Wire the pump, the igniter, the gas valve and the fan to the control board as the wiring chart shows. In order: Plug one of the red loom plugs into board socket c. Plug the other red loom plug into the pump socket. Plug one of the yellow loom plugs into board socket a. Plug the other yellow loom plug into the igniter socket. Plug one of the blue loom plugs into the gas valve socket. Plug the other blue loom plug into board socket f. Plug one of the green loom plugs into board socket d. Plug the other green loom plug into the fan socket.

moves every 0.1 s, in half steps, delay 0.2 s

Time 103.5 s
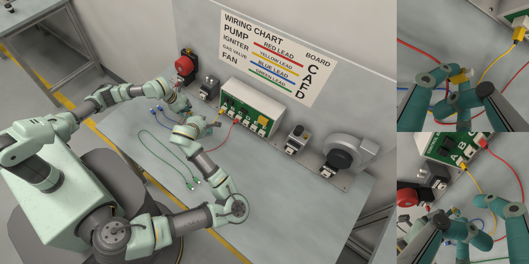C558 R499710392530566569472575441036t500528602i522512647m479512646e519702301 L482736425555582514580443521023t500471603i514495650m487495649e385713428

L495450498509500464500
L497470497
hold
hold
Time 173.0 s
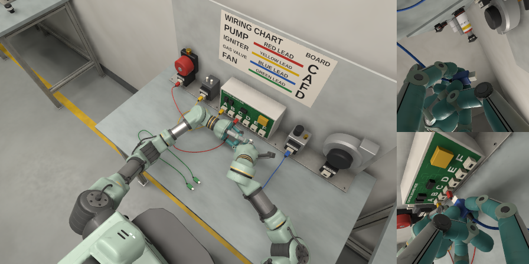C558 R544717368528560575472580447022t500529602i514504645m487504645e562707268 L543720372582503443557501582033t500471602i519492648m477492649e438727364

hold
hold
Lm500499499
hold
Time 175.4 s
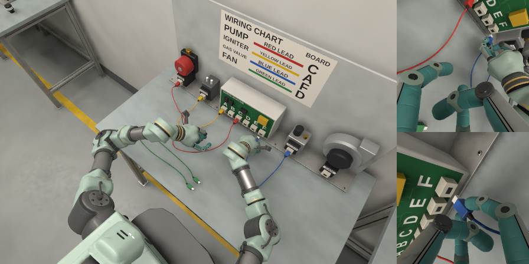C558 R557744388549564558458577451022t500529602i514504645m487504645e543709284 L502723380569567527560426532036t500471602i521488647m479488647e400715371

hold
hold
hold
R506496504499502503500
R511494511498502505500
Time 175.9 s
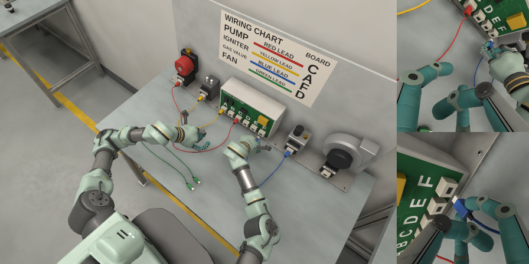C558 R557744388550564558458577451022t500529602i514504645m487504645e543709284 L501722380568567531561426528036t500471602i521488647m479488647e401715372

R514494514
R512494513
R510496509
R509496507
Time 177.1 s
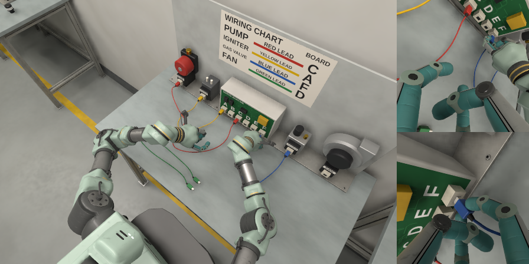C558 R561744392548566557456575450022t500529602i513505645m487505645e540705288 L501722380568567531561426528036t500471602i521488647m479488647e401715372

hold
Rt500499498i507504499m493504499
hold
R504498498i507504499m493504499
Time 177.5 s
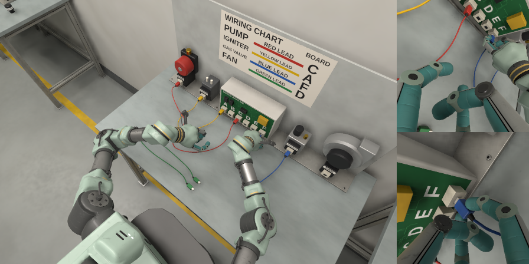C558 R561744393548566557456575450023t500529602i514506645m486505645e540704288 L501722380568567531561426528036t500471602i521488647m479488647e401715372

Ri507504500m493504500
Rt500500501i501502502m498502502
Rt500501502i498501503m501501503
hold
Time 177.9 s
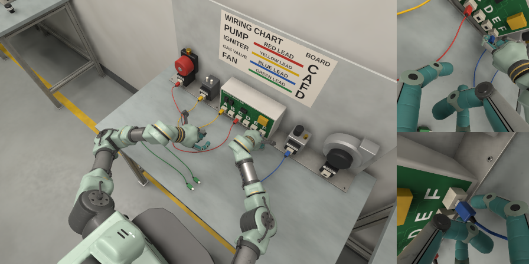C558 R562744393548566557456575450034t500528600i522510644m479510644e540704289 L502722380567567531561426528036t500471602i521488647m479488647e401715372

Rm503500501
hold
Ri499500500
hold
hold
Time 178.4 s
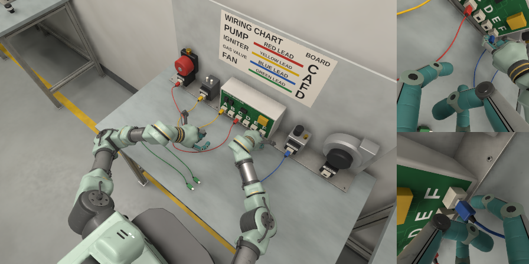C558 R562744393549566557456575451032t500529602i519510647m481510647e540704289 L501722380567567531561426528036t500471602i521488647m479488647e401715372

hold
hold
R492496486
R484494476
R480494471
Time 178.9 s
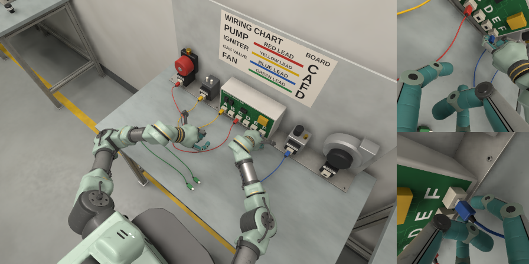C558 R562744393549566557456575451032t500529602i518511646m481510646e540704289 L501722380567567531561426528036t500471602i521488647m479488647e401715372

R481494475
R488496481
hold
hold
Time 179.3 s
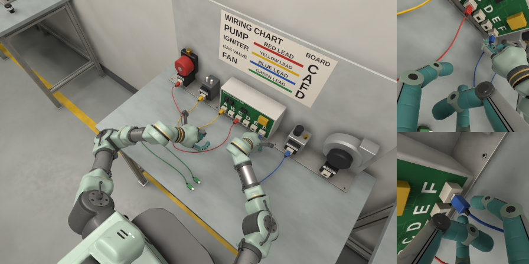C558 R559743390549566557456575451032t500529602i518511646m481510646e543707286 L501722380568567531561426528036t500471602i521488647m479488647e401715372

hold
hold
Ri490494498m510495498
R498496496i488493496m512493496
Ri488493495m512493495
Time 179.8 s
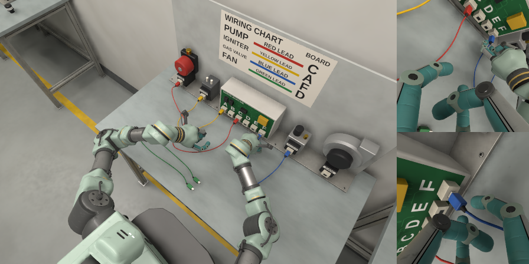C558 R559744389549566557456575451032t500529602i518511646m481510646e543707286 L501722380568567531561426528036t500471602i521488647m479488647e401715372

Ri488493494m512493494
Ri488494494m512494494
Ri487495493m513495493
Ri488496494m512496494
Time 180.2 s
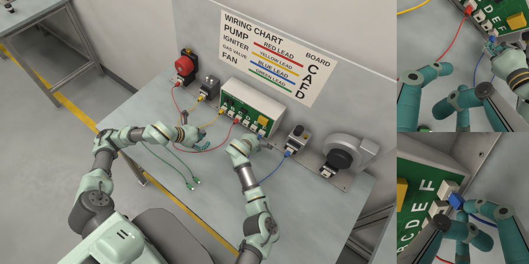C558 R558744389549566557456575450016t500529602i509504643m491504644e543707286 L501722380567567531561426528036t500471602i521488647m479488647e401715372

Rt500499498i488497494m512497494
hold
Rt500499498i488498494
hold
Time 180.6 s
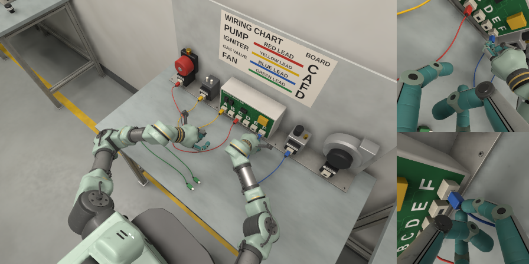C558 R558744389548566557456575450015t500528601i508502643m491502643e543708286 L501722380567567531561426528036t500471602i521488647m479488647e401715372

hold
R504496500
R507494506
R513492510
R517492515
R520492518t500501503
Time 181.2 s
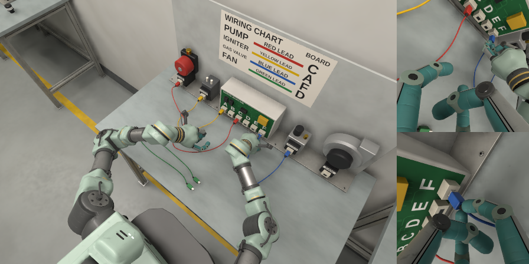C558 R558743389548566557456575450014t500528600i508503644m491503644e543707286 L501722380568567531561426528036t500471602i521488647m479488647e401715372

R523494521t500500499i488495493m512494493
Rm512494493
Rt500500498
R509498501
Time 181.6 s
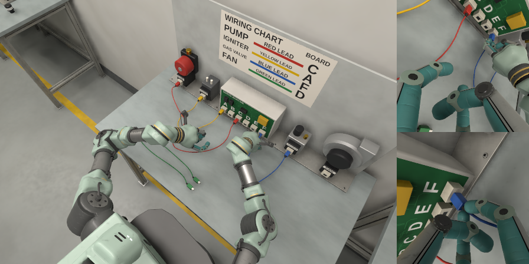C558 R559743391548567557456574450018t500528600i510508645m492507644e541705288 L501721380568567531561426528036t500471602i521488647m479488647e401715372

R503502492t500500501
R500506489
R497506486
Rt500500502i487495493m512495493
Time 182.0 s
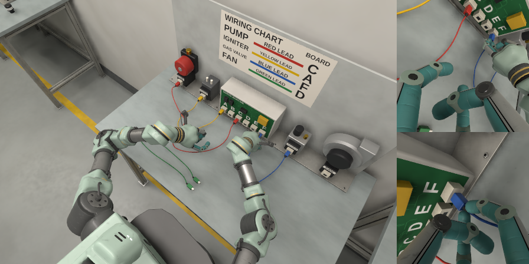C558 R559743391548567557456574450017t500528600i509506644m492506644e541705288 L501722380568567531561426528036t500471602i521488647m479488647e401715372

Ri488497494m512497494
hold
R500496494t500500498m512499494
hold
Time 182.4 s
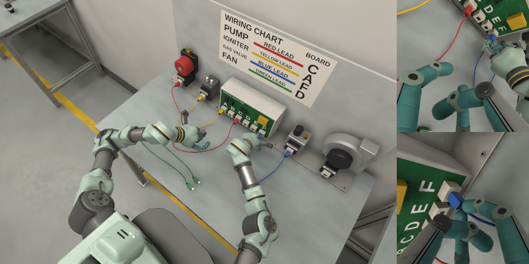C558 R559744390548566557456575450014t500528602i508503643m491502644e542707286 L502722380567567531561426528036t500471602i521488647m479488647e401715372

Ri489499495
Ri506504499m495503499
Ri507504499m493504499
Rt500500501
Rt500500502i507504499m493504499
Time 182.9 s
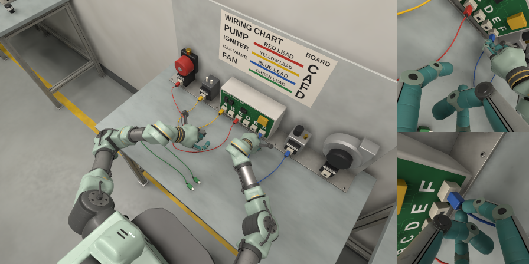C558 R559744390549566557456575451015t500528599i509503643m491502643e542707286 L501722380567567531561426528036t500471602i521488647m479488647e401715372

Ri510506502m490507502
Rt500500502i507505503m493506503
Ri505504504m496505504
Rt500500499i501502503
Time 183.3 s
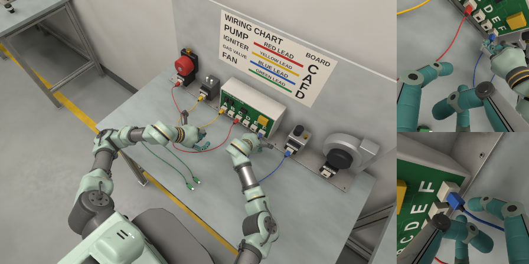C558 R559744390549566557456575451028t500528601i517508642m483507642e542707286 L501722380568567531561426528036t500471602i521488647m479488647e401715372

Rt500500498
Rt500500498
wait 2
R472484468 L500484494501504502500
R443468439500498500500t500500501 L499470492501508502500
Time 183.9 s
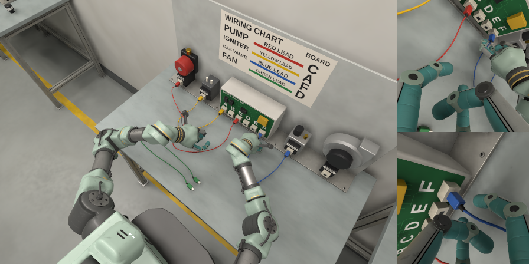C558 R559744390549566557456575451036t500528600i522512646m478512646e542707286 L501722380567567531561426528036t500471602i521488647m479488647e401715372

R406452413496486500500t500500502 L498452490500518504500
R381440404491470499500 L497438488500530504500
R363440407484446498500 L497426486499538507500
R354446417480428497500t500500501 L494418485499544507500
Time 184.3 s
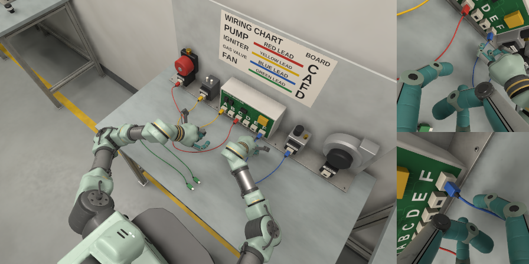C558 R550740382547567558458575449036t500528601i522512646m478512646e546712280 L501718379568568528563427525036t500471602i521488647m479488647e401710374

R357460424473414498500 L490416485497546510500
R364472430471406497500 L487416484497548510500
R376484429471402497500e531474485 L485418484497548510500
R388490427471402497500e527476487 L484420483497548510500e520450518
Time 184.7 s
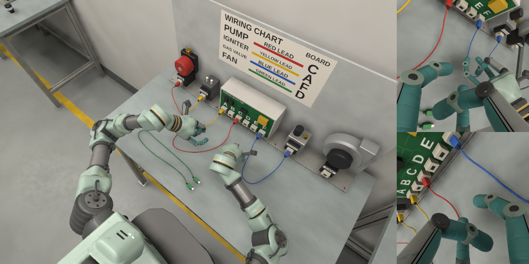C558 R531733371529571564477570432036t500528602i522512646m479512646e550712277 L501708377570571514569429512036t500471602i521488647m479488647e401703377

R400498419471402499500e524482486 L484426483499548507500
R413502412471402499500e524482486 L484434481499546507500
R427510405471402499500e524484484 L486444482499542507500
R439516402472406500500e519492484 L489454483499536507500
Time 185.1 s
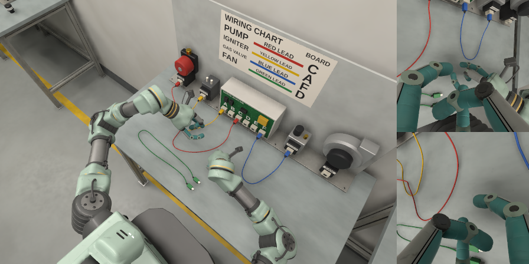C558 R512732360498581559516558420036t500528603i522512646m479512646e555708275 L498696375567574495574433495036t500471602i521488647m479488647e403694380

R452524407477420501500 L491466484498530505500
R463528420481440501500 L494476485500524504500
R476522445489462500500
R487512468494480500500
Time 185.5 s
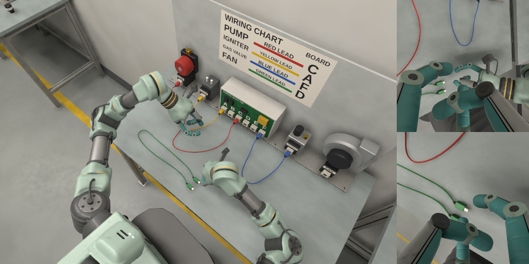C558 R501735346475588540554547430036t500528603i522512646m479512646e558707272 L496689372562576481574435480036t500471602i521488647m479488647e406688381

hold
hold
hold
hold
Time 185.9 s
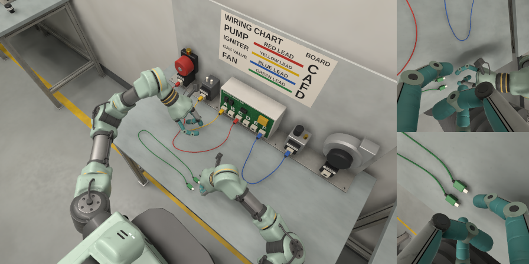C558 R498738339468590530565544438036t500528603i522512646m479512646e559708270 L496687371560577477573436475036t500471602i521488647m479488647e407686382

hold
hold
R484514513497502503500
R468534528492504507500
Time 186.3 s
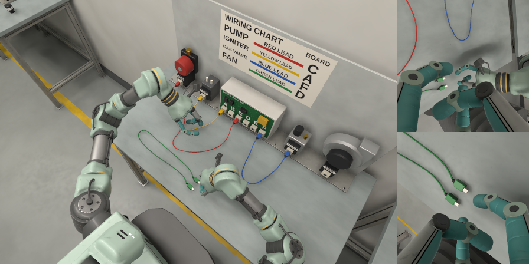C558 R498738339468590530565544438036t500528603i522512646m479512646e559708270 L496687371559577477573436475036t500471602i521488647m479488647e407686382

R456558540486508514500
R456572541483510518500
R465574531486508514500
R478566520491506510500
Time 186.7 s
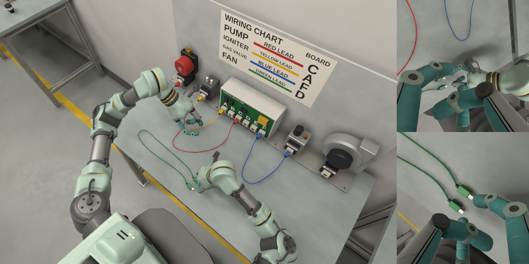C558 R493743343465590527562543435036t500528602i522512646m479512646e555711273 L496687371559577477573436475036t500471602i521488647m479488647e407686382

R486544508
hold
hold
R499500498
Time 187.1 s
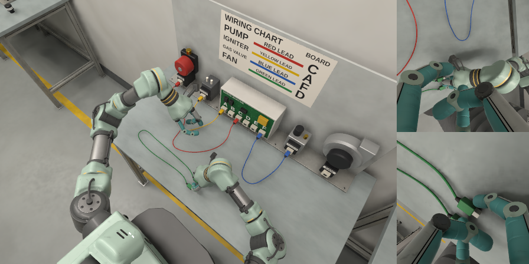C558 R489754346461589523557543430036t500528603i521512646m479512646e548718275 L496687371559577477573436475036t500471602i521488647m479488647e407686382

Ri500501501
Ri501502501
Ri501502501m507496501
Ri493496501
Rm507496501
Ri493497501m508495500
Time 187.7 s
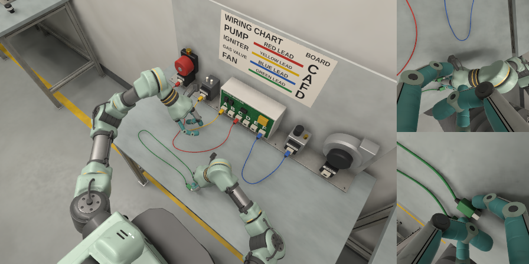C558 R489754347461589523557543430033t500528603i520511646m481511647e548718275 L496687371560577477573436475036t500471602i521488647m479488647e407686382

Ri496498500m509495498
Ri496499500m509495498
Ri496499500m511496497
Rm512497497
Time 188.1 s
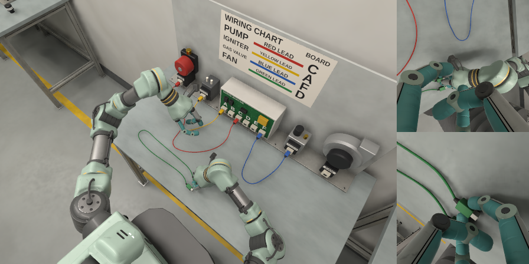C558 R489754347461589523557543430024t500528602i515508648m486507648e548718275 L496687371560577477573436475036t500471602i521488647m479488647e407686382

Rm513498496
Ri494500499m512499496
Ri493500498m510500496
hold
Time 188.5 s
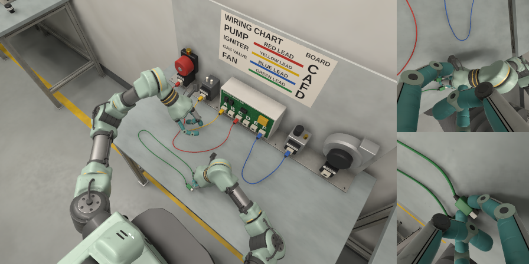C558 R489754346461589523557543430022t500528603i517507649m489504648e548718275 L496687371560577477573436475036t500471602i521488647m479488647e407686382

hold
hold
hold
R504462500502500499500 L500494496498502501500
R510424504507500495500 L500494496498506501500
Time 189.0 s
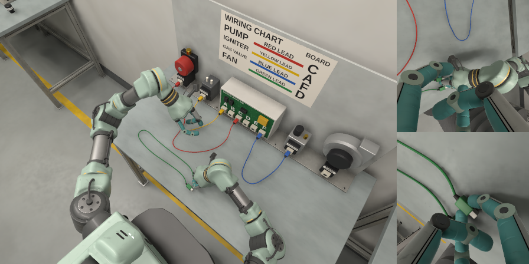C558 R489754347461589523557543430022t500528603i517507649m490504648e548718275 L496687371560577477573436475036t500471602i521488647m479488647e407686382

R519388510527498482500e527444513 L500494494498508501500
R524378512550496469500 L501494491498510501500
R529390514570494459500 L502496488501510502500
R532406515578492453500 L506498487501510502500
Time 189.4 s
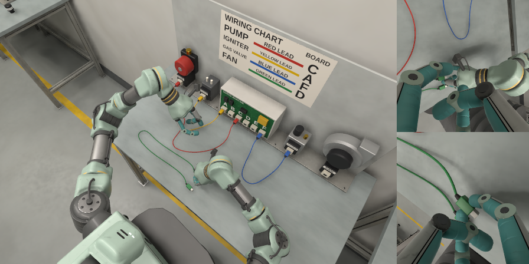C558 R492741348467589532561546436023t500528602i518508650m490504648e552711276 L496687371558577474572436474036t500471602i521488647m479488647e408686382

R534422514582492452500e511532468 L507502486501508502500
R532430515582492452500i492498497e504552462 L510504487
R533432517584494451500e502558456 L510508487
R533432517584494451500e520532453 L512508487500502500500
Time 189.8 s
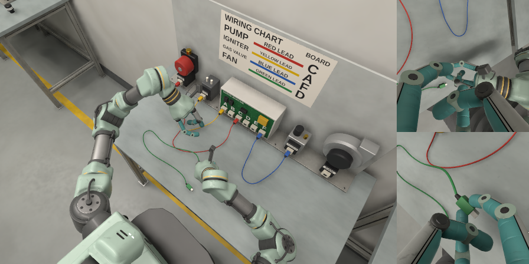C558 R497729352483577562574552456023t500528603i518508650m491504648e554711274 L496687370557577472572437470036t500471602i521488647m479488647e409686382

R533430517584494451500e540498454 L512508487
R533428517584494451500e554468457 L511506489
R532428515584492451500e556452462 L511506489
R529432514580492452500e551444471 L509506490
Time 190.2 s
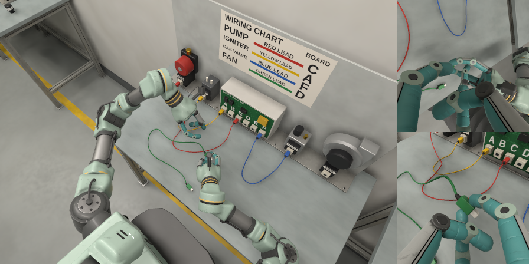C558 R502718356497546589588544480023t500528603i518508650m491504648e557717267 L498689368556578471571437470036t500471602i521488647m479488647e411687382

R523442510569492457500e541450479 L507506491
R516454507557494466500e528460489 L506506493
R508470503536496477500 L504504494
R504482500521498487500
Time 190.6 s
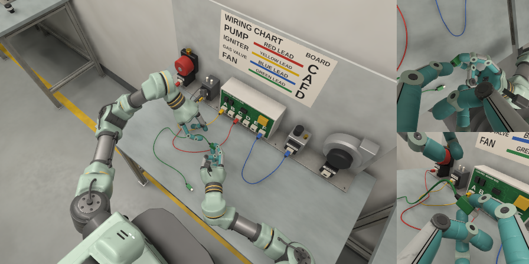C558 R507707359500504600597524499023t500528603i518508650m491504648e566708262 L500690367556578471571437470036t500471602i521488647m479488647e412688382

hold
hold
R500496496
hold
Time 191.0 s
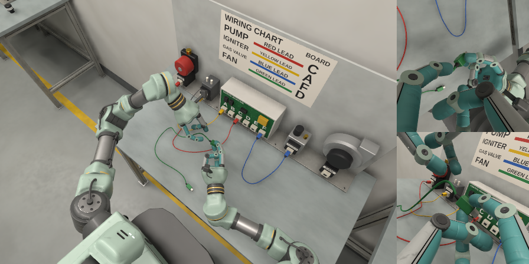C558 R508705360499495600598518502023t500528602i518508650m491504648e566706262 L500691367556577471571437470036t500471602i521488647m479488647e412689382

hold
hold
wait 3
L521518489494498513500
L543538483488498524500
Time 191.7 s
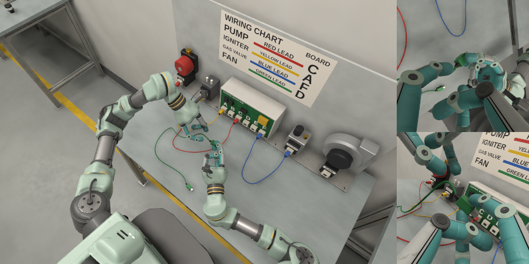C558 R508705360499495600598518502023t500528602i518508650m491504648e566707262 L500691367556577471571437470036t500471602i521488647m479488647e412689382

L557554477487498527500
L553554476
L536540481496500510500
hold
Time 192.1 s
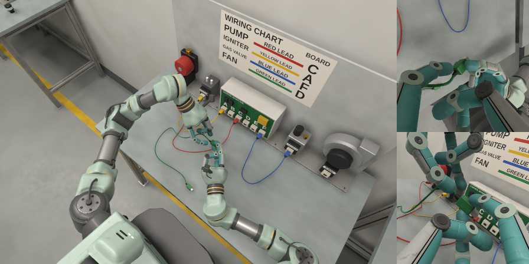C558 R508705360499495600598518502023t500528603i518508650m491504648e566707262 L506697365548581467578443473036t500471602i521488647m479488647e418688382

hold
hold
hold
hold
